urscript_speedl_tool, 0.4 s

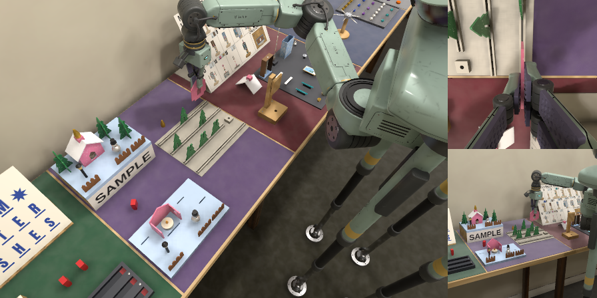R -84 693 762, 0 100 0, -79 0 62, 2. Base. Camera 827, 0 82 58, 100 0 0

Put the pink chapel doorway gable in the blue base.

speedl(in_tool([0.061, -0.037, -0.134, 0.00, 0.00, 0.00]), a=5)
rq_move(255)
set_base([0.000, 0.000, 0.000])
